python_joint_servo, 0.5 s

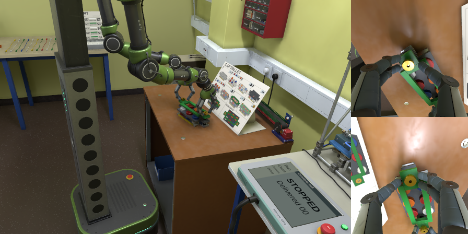R joints -11 1 77 -12 -41 -162, 517 -152 90, -2 0 -100, -100 1 2, 35, tips 0 -26 146, 12 25 146, -12 25 147. L joints -21 2 76 9 -40 166, 490 48 90, -2 1 -100, 86 -51 -2, 36, tips 0 27 145, 12 -26 147, -12 -26 146. Torso joints 793. Base. Camera -277 -1238 826, 42 76 -50, 88 -47 4
right.servo_j([-0.191, 0.026, 1.342, -0.204, -0.708, -2.828])
right.gripper.move(0.035)
right.move_thumb(0.000, -0.026, 0.146)
right.move_index(0.012, 0.025, 0.146)
right.move_middle(-0.012, 0.025, 0.147)
left.servo_j([-0.375, 0.034, 1.334, 0.158, -0.703, 2.893])
left.gripper.move(0.036)
left.move_thumb(0.000, 0.027, 0.145)
left.move_index(0.012, -0.026, 0.147)
left.move_middle(-0.012, -0.026, 0.146)
torso.move(0.793)
base.move(0.000, 0.000, 0.000)

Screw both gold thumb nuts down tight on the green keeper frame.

right.servo_j([-0.186, 0.022, 1.345, -0.191, -0.702, -2.849])
right.gripper.move(0.025)
right.move_thumb(0.000, -0.021, 0.146)
right.move_index(0.012, 0.020, 0.146)
right.move_middle(-0.012, 0.020, 0.147)
left.servo_j([-0.380, 0.028, 1.343, 0.141, -0.702, 2.918])
left.gripper.move(0.027)
left.move_thumb(0.000, 0.023, 0.145)
left.move_index(0.012, -0.020, 0.146)
left.move_middle(-0.012, -0.022, 0.146)
